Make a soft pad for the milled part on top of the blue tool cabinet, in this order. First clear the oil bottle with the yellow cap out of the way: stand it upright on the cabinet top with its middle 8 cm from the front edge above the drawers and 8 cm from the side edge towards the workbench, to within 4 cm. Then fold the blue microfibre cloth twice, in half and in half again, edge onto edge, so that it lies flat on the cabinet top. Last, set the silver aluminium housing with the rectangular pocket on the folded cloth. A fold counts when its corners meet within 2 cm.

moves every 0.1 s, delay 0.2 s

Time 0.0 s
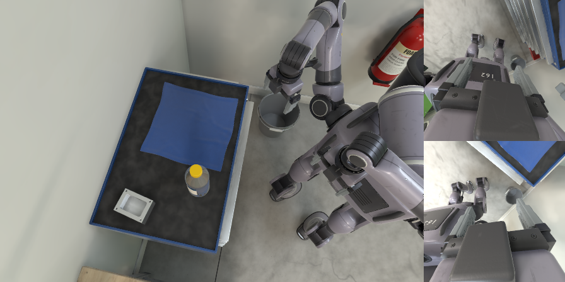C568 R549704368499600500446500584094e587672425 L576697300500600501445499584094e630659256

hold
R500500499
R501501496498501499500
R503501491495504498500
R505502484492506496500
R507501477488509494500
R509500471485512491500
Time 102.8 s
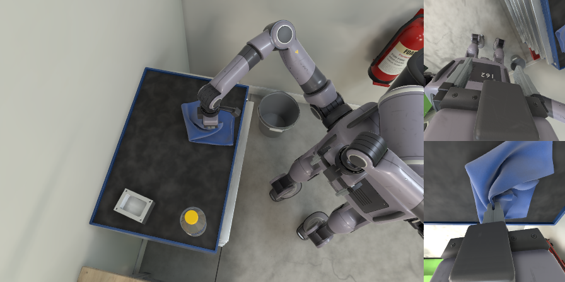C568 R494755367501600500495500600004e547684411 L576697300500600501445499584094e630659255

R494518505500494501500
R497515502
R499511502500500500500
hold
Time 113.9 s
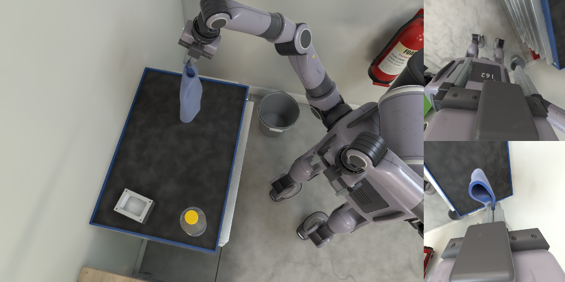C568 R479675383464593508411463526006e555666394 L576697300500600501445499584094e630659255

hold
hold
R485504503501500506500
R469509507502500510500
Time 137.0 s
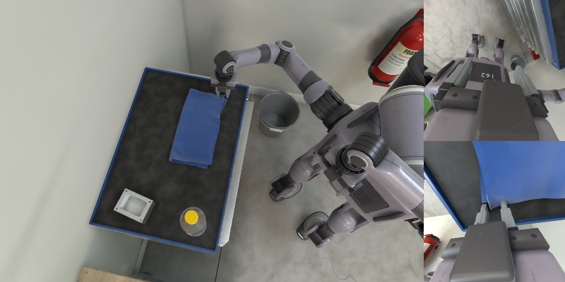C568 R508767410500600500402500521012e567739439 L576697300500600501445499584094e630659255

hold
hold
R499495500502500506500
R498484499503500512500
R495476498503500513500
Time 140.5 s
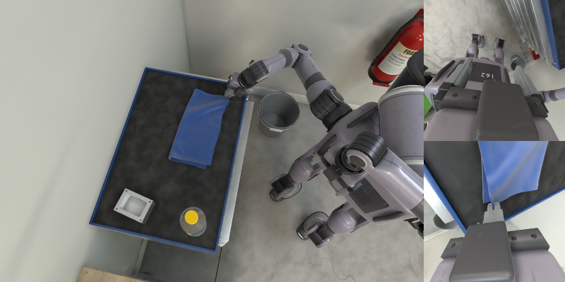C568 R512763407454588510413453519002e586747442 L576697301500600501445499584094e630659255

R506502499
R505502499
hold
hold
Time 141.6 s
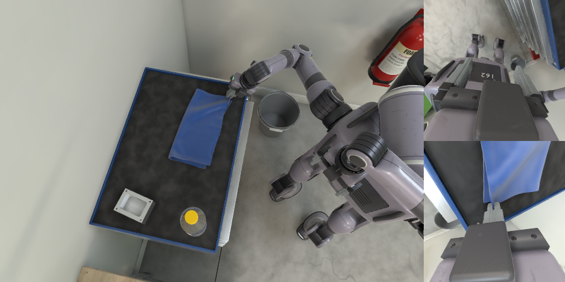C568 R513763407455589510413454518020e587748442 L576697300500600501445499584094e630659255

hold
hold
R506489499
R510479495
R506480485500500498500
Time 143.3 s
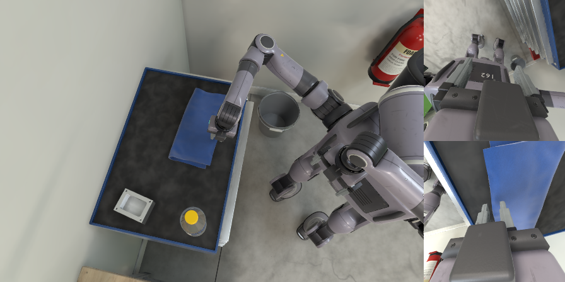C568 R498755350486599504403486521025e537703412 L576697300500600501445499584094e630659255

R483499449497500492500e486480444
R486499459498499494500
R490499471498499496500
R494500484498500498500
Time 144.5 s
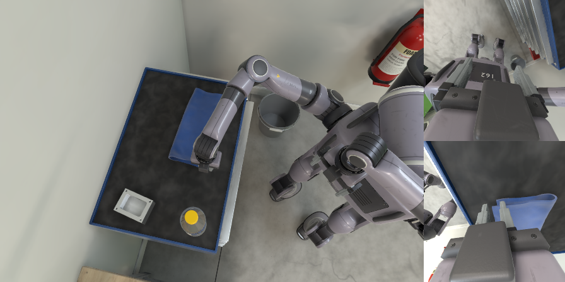C568 R491759330493600502403493521025e531695390 L576697300500600501445499584094e630659255

R503519511501500506500
R501516505
R500510502
R501508502501500499500
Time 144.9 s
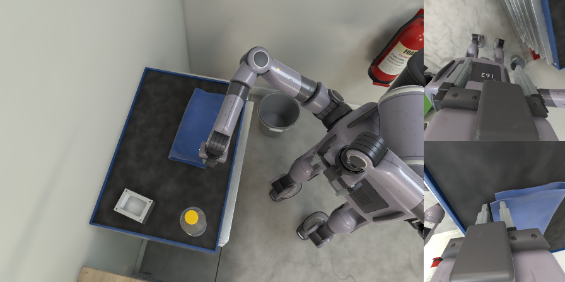C568 R492766335484599503404484521025e532696397 L576697300500600501445499584094e630659255

hold
hold
R500508502501500498475
hold
hold
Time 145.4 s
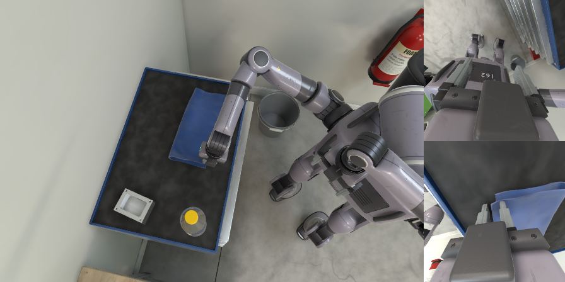C568 R492766335483599502404483521025e532696397 L576697300500600501445499584094e630659255

hold
hold
hold
hold
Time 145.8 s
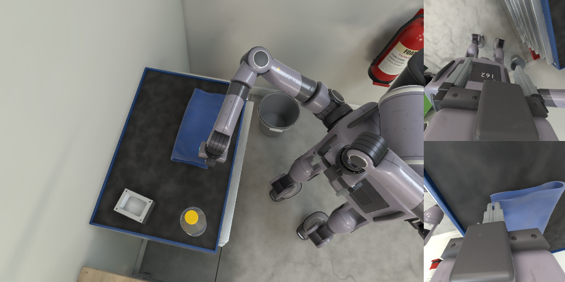C568 R492766335483599503404483521003e532696397 L576697300500600501445499584094e630659255

hold
R500499501501500500500
R498490501502500502500
R495482500502500503500
R492477498
R491478497500499501500
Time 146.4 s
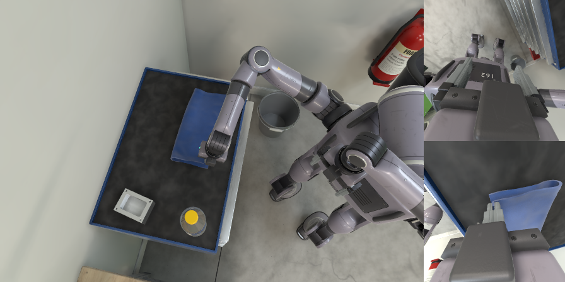C568 R491762335481598505404480521003e533694396 L576697300500600501445499584094e630659255

R491482497
R494489498
R498495499
hold
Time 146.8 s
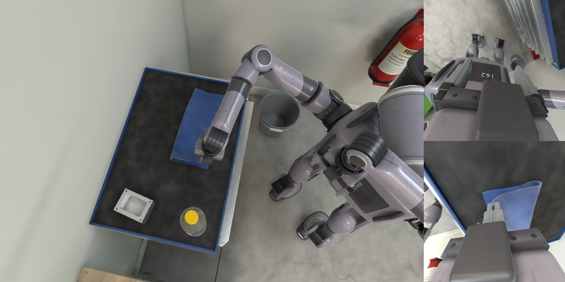C568 R488754335480598504404480520003e533692394 L576697300500600501445499584094e630659255

hold
R499502496500500502500
R498505492501500505500
R499509492502500506500
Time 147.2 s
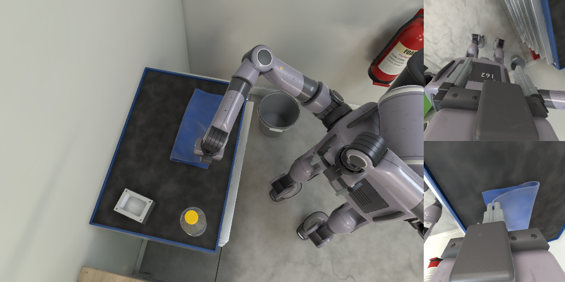C568 R487754334479598504404479520003e533692394 L576697301500600501445499584094e630659255

R501511496502500507500
R502512498501500508500e499502500
R502512498501500509500e498503500
R502513498502500508500
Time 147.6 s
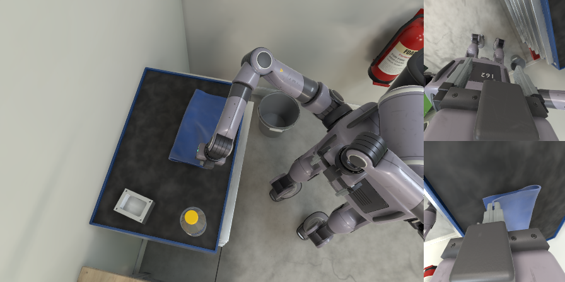C568 R488758332469595507407469520003e533692392 L576697300500600501445499584094e630659255

R503512498502500507500
R502507499
R501502500500500502500
R500500500
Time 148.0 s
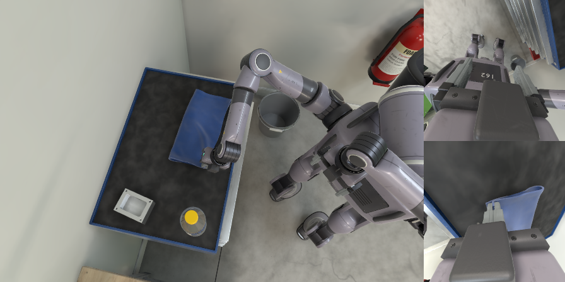C568 R489763331461592509410460519003e532692391 L576697300500600501445499584094e630659255

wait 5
R500500500500500500522
hold
hold
hold
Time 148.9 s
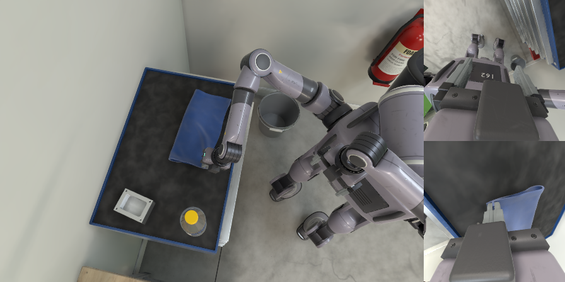C568 R489763331461591509411460519003e532692391 L576697300500600501445499584094e630659255

hold
hold
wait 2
R505488499500500500507
R509477498500502500500
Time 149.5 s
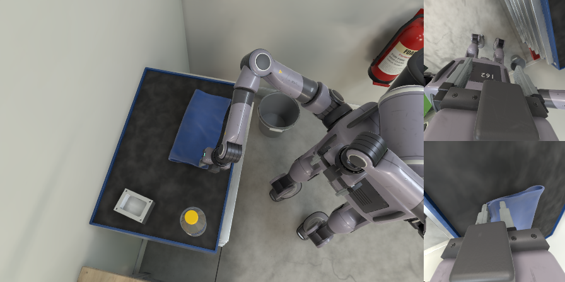C568 R489763331460591509411459519025e532692391 L576697300500600501445499584094e630659255

R507478498498512499500
R500486499495524497500
R494493500493534496500
R492497500492541495500
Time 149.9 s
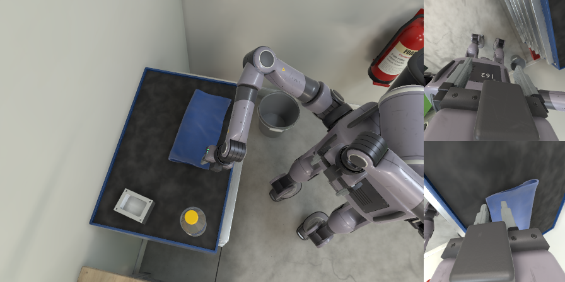C568 R491755330464593512415462536032e534688390 L576697300500600501445499584094e630659255

R491498499492544495500
R491498499492544495500
R491498498492543495500e495507487
R491498498492543495500
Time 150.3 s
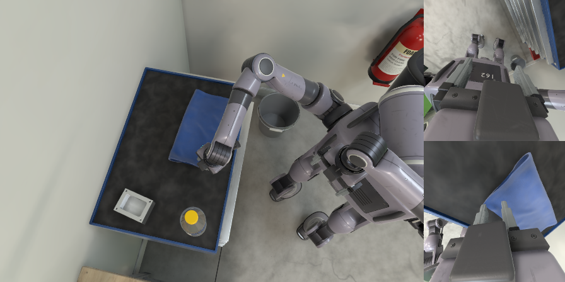C568 R487754330481597517450475583032e532688382 L576697300500600501445499584094e630659255

R491497497492543495500
R491497497492541496500
R493498497493533497500
R494498498495525498500
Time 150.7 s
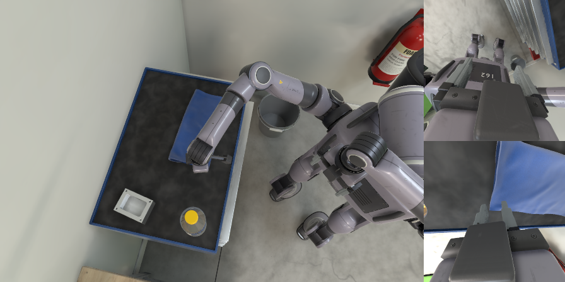C568 R483753329498599511507489599032e530691378 L576697300500600501445499584094e630659255

R497499499498514498500
hold
hold
hold
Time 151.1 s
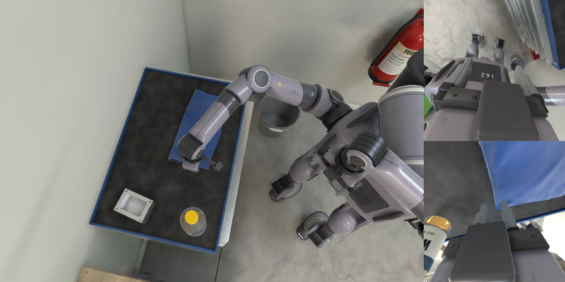C568 R482752329503600507530493595032e530692377 L576697300500600501445499584094e630659255

R491512508502500500500
R483524516505500499500
R480530519507500498500
R483526516506499498500
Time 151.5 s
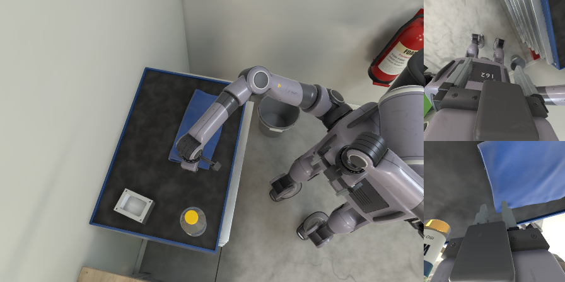C568 R479757332503599510530489595032e528695375 L576697300500600501445499584094e630659255

R490522510504500499500
R496518504
R499511501
R499509501
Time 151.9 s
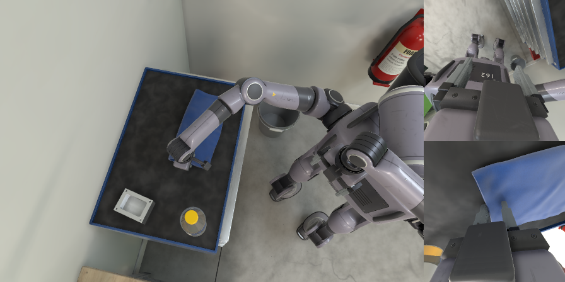C568 R474765336505599516530483594032e526700372 L576697300500600501445499584094e630659255

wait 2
R499509501501500499490
R499509501501500499490
R499509501500500499490
hold
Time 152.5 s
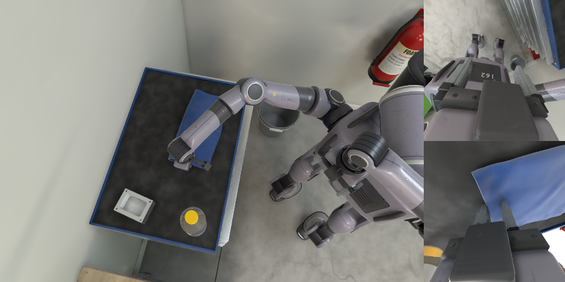C568 R474765336505599516530483594031e526700372 L577697300500600501445499584094e630659255

R499509502501500499490
R500508502501500499490
R500508502501500499491
R500508501500500499494
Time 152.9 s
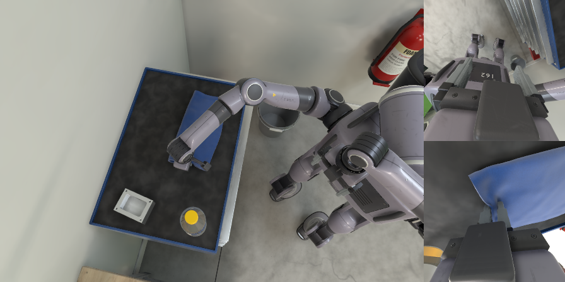C568 R474766336505599516530483594013e526701371 L577697300500600501445499584094e630659255

hold
hold
hold
hold
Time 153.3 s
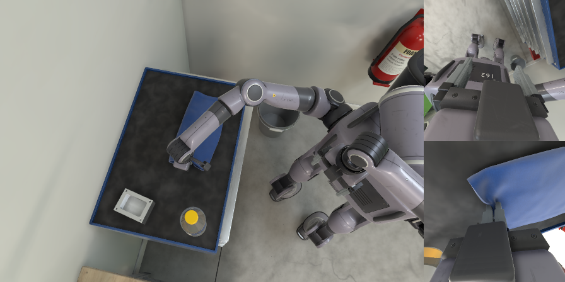C568 R474766337505598517530482594008e526701371 L577697300500600501445499584094e630659255

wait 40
R501495502497500501500
R502482504494500502500
R502472507493500502500
R504466509494500501500
R505462515496500501500
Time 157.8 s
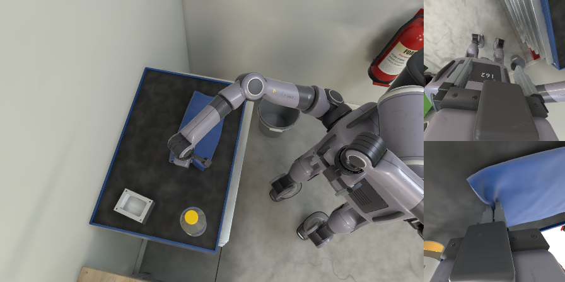C568 R474759338503599511530489595007e528697378 L576697301500600501445499584094e630659255

R506459522
R509460530498500500500
R511464535498500500500
R513472541498500501500
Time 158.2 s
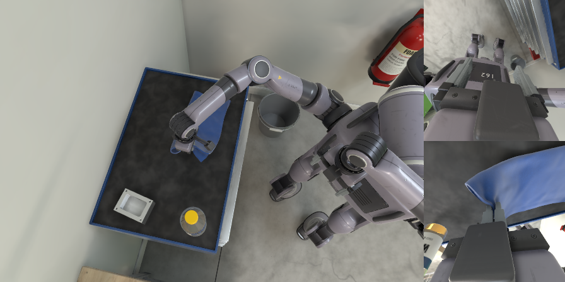C568 R477743347502600506530494595007e532690388 L576697300500600501445499584094e630659255

R514480544
R514491547497500501500
R514500548496500501500
R514509548495500501500e518531549
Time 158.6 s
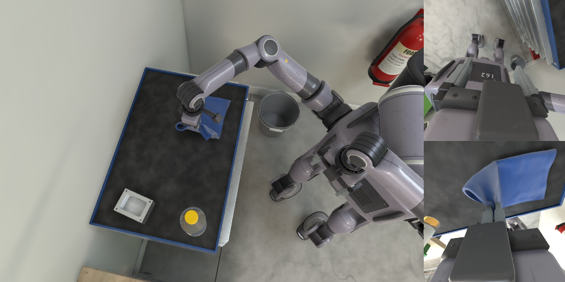C568 R483734365500600502530498595007e540690406 L576697300500600501445499584094e630659255

R514515545494500501500
R513522543494500502500
R512526539494500502500
R509529531494500502500
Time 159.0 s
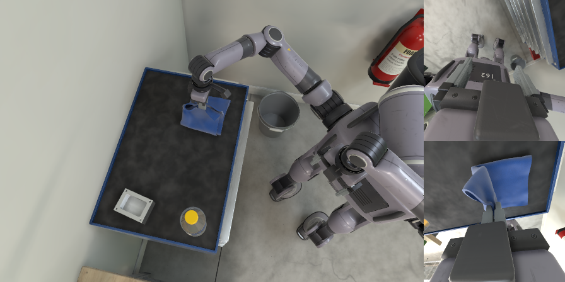C568 R489740384498600493530507595007e548706426 L576697300500600501445499584094e630659255

R507530525495500501500
R506529518496500501500
R504526513497500501500
R503523510
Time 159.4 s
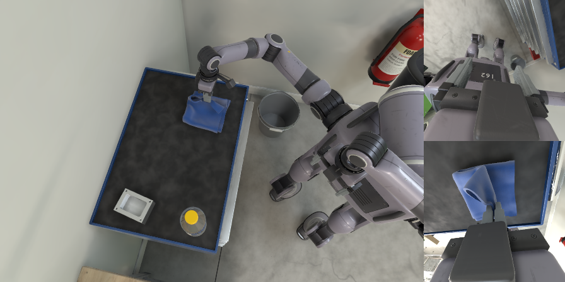C568 R492752395495599485530515594007e554726433 L576697301500600501445499584094e630659255

R502520507499500500500
R501512504
hold
R500500500
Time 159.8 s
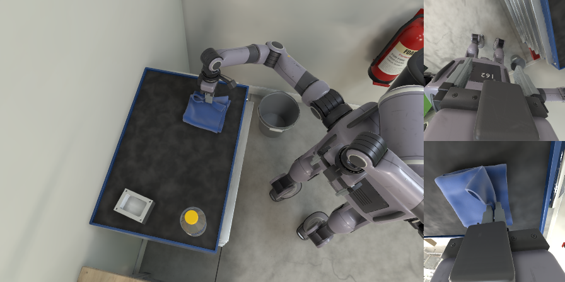C568 R493761398495598483530517594007e557735434 L576697301500600501445499584094e630659255

hold
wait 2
R503496498495500502500
R506493497491500503500
R507496497489500504500e510519502
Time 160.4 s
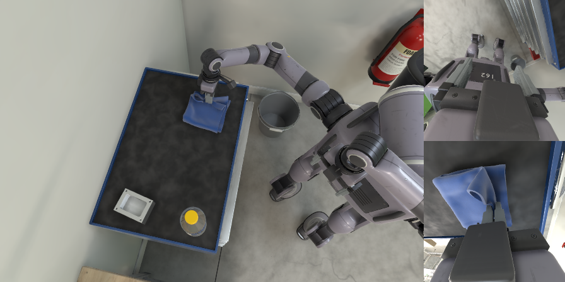C568 R494760398495598483530518594007e557736434 L576697300500600501445499584094e630659255

R505501498488500503500e512516503
R504506500488500503500e515516504
R502508501489500503500e514515503
R502506501493500502500e509509502
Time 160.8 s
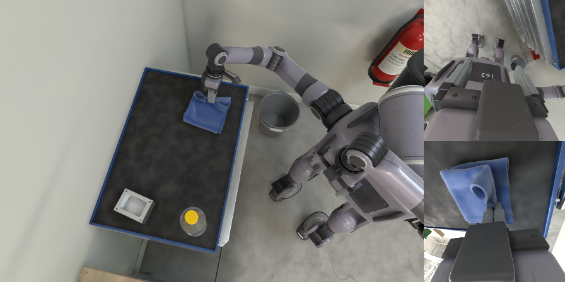C568 R496759397490594467529535589006e562744435 L576697300500600501445499584094e630659255

hold
hold
hold
hold
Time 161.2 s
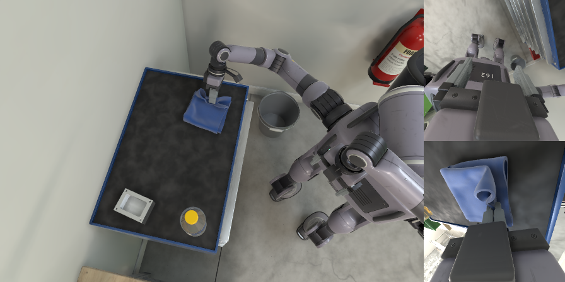C568 R497761398487591460528542586006e565746436 L576697300500600501445499584094e630659255

hold
R500500500500500500530
hold
hold
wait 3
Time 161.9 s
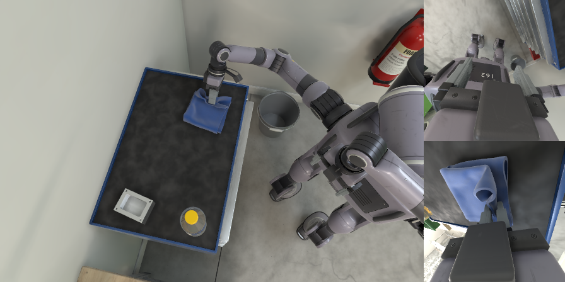C568 R497761398487591460528542586036e565746436 L576697300500600501445499584094e630659255

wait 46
R501492503
R502484507
R502481508502500500500e497489502
R502482506506500500500e498483504
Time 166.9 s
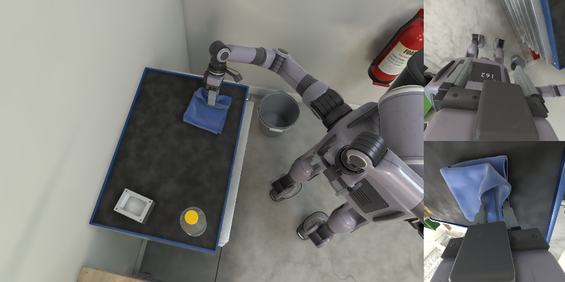C568 R497759399487591460528542586036e564745436 L576697300500600501445499584094e630659255

R503484503513500501500e495479503
R503485501519500501500
R502487500519501501500
R501490500515501501500
